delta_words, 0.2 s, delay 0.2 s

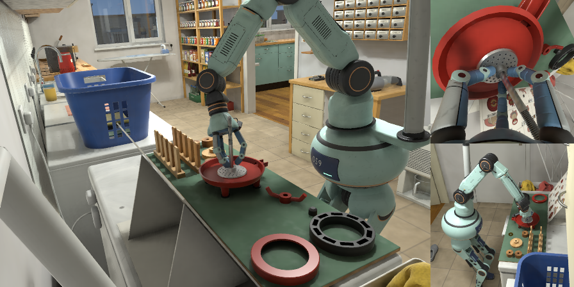R 25 393 902, 19 87 -45, 35 -49 -80, 25, tips 0 -22 145, 16 9 144, -18 11 146. Base. Camera 473, -2 34 94, 100 6 0

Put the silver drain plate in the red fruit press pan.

R up 14 open 10t500496502i506503502m496502501 B500500500
